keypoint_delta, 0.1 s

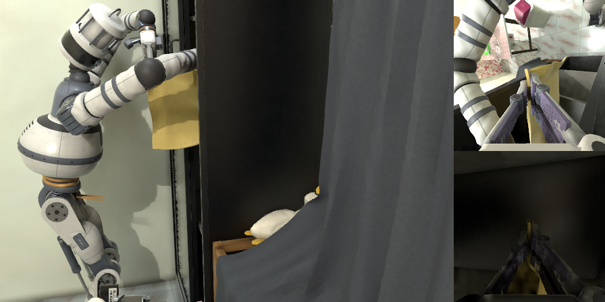R 112 214 1727, 92 8 39, 39 8 -92, 3. L -262 246 1675, 15 74 -65, -7 67 74, 3. Camera 1406, 0 31 95, 100 1 0

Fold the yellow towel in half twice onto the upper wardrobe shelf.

R528502522498481505497479514 L502480507503486484505490493
